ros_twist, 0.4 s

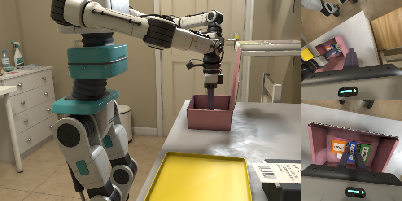R 498 -1 27, 0 0 -100, 2 100 0, 25. L 503 219 160, -1 -34 -94, 28 90 -33, 0. Base. Camera 508 -1043 361, -23 94 -26, 97 23 -4

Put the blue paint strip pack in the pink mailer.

right_twist: {linear: {x: 0.001, y: 0.000, z: -0.002}, angular: {x: 0.00, y: 0.00, z: 0.00}}
right_gripper: {position: 0.040}
left_twist: {linear: {x: 0.000, y: 0.000, z: 0.000}, angular: {x: 0.00, y: 0.00, z: 0.00}}
left_gripper: {position: 0.040}
cmd_vel: {linear: {x: 0.000, y: 0.000}, angular: {z: 0.000}}
